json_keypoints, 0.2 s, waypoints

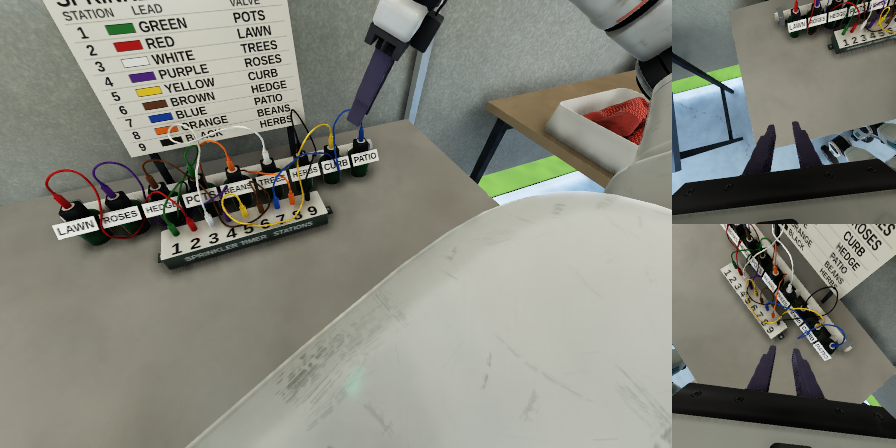R 430 -371 268, 32 14 -94, 43 -90 0, 30. L 429 366 269, 31 -15 -94, -44 -90 0, 32. Base. Head -41 50. Camera 128 -51 494, 48 -43 -76, -66 -75 0
{"right": {"points": [392.3, -388.0, 380.7, 419.4, -347.9, 268.1, 440.9, -393.4, 268.3]}, "left": {"points": [391.8, 383.8, 382.4, 417.3, 343.0, 269.4, 439.9, 389.5, 269.6]}, "base": [0.0, 0.0, 0.000], "head": [-0.722, 0.870]}

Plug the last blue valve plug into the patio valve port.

{"right": {"points": [392.5, -385.1, 381.7, 418.1, -343.8, 268.9, 440.9, -391.4, 268.9]}, "left": {"points": [391.7, 383.6, 382.5, 417.2, 342.7, 269.6, 439.8, 389.2, 269.7]}, "head": [-0.720, 0.870]}
